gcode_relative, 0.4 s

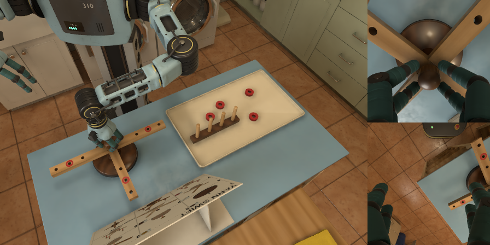R 411 -158 1106, 0 0 -100, 0 100 0, 112, tips 19 -66 131, 19 66 131, -19 66 131, -19 -66 131. L 490 119 908, 0 0 -100, 32 95 0, 25, tips 18 21 131, 19 -21 131, -19 -21 131, -19 21 131. Base. Camera 903 401 1689, -55 -3 -83, -6 100 1

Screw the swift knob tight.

T2 G91 G1 X1.1 Y0.9 Z0.1 A-0.2 B0.0 C46.8 S25.3
